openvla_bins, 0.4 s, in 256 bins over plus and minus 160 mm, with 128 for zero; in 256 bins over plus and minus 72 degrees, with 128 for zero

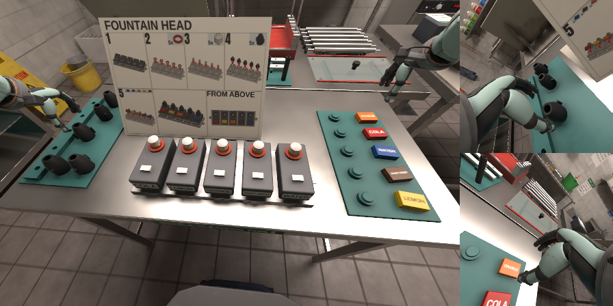R 423 -171 473, 3 59 80, 35 -76 55, 59, tips 13 3 105, 18 75 105, 4 75 105. L -439 -95 483, 2 59 81, 12 80 -59, 63, tips 12 -1 105, 18 -77 106, 4 -77 105. Base. Head 5 37. Camera 406, -3 -59 -80

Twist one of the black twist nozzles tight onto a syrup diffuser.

128 128 128 128 128 128 188 128 128 128 128 128 128 128 128 128 128 129 129 128 128 128 199 128 128 128 128 128 128 128 128 128 128 128 128 128 128
